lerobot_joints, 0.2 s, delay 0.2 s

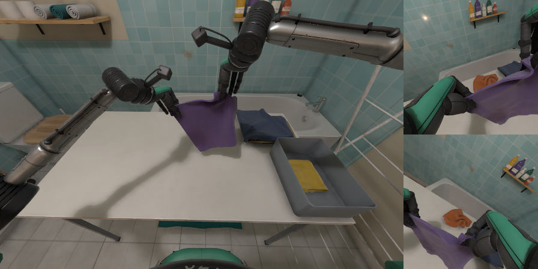R joints 109 39 -93 104 69 -75 73, 538 -67 342, 4 10 -99, 100 -4 4, 0, tips 14 37 124, 21 50 125, 6 52 127, -13 47 121, -28 49 109. L joints 50 42 -40 113 47 -71 57, 536 87 271, 8 -43 -90, -100 1 -10, 0, tips 15 -45 125, 22 -53 127, 2 -49 126, -12 -47 122, -28 -49 110. Torso joints 314. Base. Head 0 41. Camera 110 0 573, 71 0 -70, 0 -100 0
{"right_j1.pos": 109.4, "right_j2.pos": 39.2, "right_j3.pos": -93.1, "right_j4.pos": 104.5, "right_j5.pos": 68.9, "right_j6.pos": -74.7, "right_j7.pos": 73.3, "right_grip.pos": 0, "right_thumb_x.pos": 14.0, "right_thumb_y.pos": 37.3, "right_thumb_z.pos": 123.5, "right_index_x.pos": 21.3, "right_index_y.pos": 49.6, "right_index_z.pos": 125.4, "right_middle_x.pos": 5.6, "right_middle_y.pos": 52.0, "right_middle_z.pos": 126.6, "right_ring_x.pos": -12.9, "right_ring_y.pos": 46.9, "right_ring_z.pos": 121.2, "right_little_x.pos": -27.9, "right_little_y.pos": 49.2, "right_little_z.pos": 109.3, "left_j1.pos": 50.1, "left_j2.pos": 42.1, "left_j3.pos": -39.9, "left_j4.pos": 113.4, "left_j5.pos": 47.2, "left_j6.pos": -71.4, "left_j7.pos": 57.1, "left_grip.pos": 0, "left_thumb_x.pos": 14.7, "left_thumb_y.pos": -44.7, "left_thumb_z.pos": 125.0, "left_index_x.pos": 22.2, "left_index_y.pos": -53.1, "left_index_z.pos": 126.5, "left_middle_x.pos": 2.0, "left_middle_y.pos": -49.4, "left_middle_z.pos": 126.0, "left_ring_x.pos": -12.3, "left_ring_y.pos": -47.1, "left_ring_z.pos": 121.5, "left_little_x.pos": -28.0, "left_little_y.pos": -49.4, "left_little_z.pos": 109.6, "t1.pos": 314.3, "forward.pos": 0.0, "left.pos": 0.0, "turn_left.pos": 0.0, "pan.pos": -0.1, "tilt.pos": 41.3}

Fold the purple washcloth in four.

{"right_j1.pos": 105.1, "right_j2.pos": 43.4, "right_j3.pos": -91.5, "right_j4.pos": 103.7, "right_j5.pos": 72.9, "right_j6.pos": -65.3, "right_j7.pos": 59.3, "right_grip.pos": 0, "right_thumb_x.pos": 21.6, "right_thumb_y.pos": 77.7, "right_thumb_z.pos": 99.7, "right_index_x.pos": 18.1, "right_index_y.pos": 23.9, "right_index_z.pos": 111.4, "right_middle_x.pos": 4.8, "right_middle_y.pos": 37.0, "right_middle_z.pos": 118.5, "right_ring_x.pos": -12.9, "right_ring_y.pos": 46.7, "right_ring_z.pos": 121.1, "right_little_x.pos": -27.8, "right_little_y.pos": 49.9, "right_little_z.pos": 109.2, "left_j1.pos": 59.3, "left_j2.pos": 39.1, "left_j3.pos": -43.5, "left_j4.pos": 108.8, "left_j5.pos": 50.5, "left_j6.pos": -80.2, "left_j7.pos": 47.3, "left_grip.pos": 0, "left_thumb_x.pos": 21.4, "left_thumb_y.pos": -89.4, "left_thumb_z.pos": 97.9, "left_index_x.pos": 17.7, "left_index_y.pos": -23.5, "left_index_z.pos": 111.3, "left_middle_x.pos": 5.7, "left_middle_y.pos": -35.7, "left_middle_z.pos": 118.3, "left_ring_x.pos": -12.3, "left_ring_y.pos": -47.0, "left_ring_z.pos": 121.5, "left_little_x.pos": -27.9, "left_little_y.pos": -49.4, "left_little_z.pos": 109.6, "t1.pos": 314.3, "forward.pos": 0.0, "left.pos": 0.1, "turn_left.pos": 0.0, "pan.pos": -0.1, "tilt.pos": 41.3}
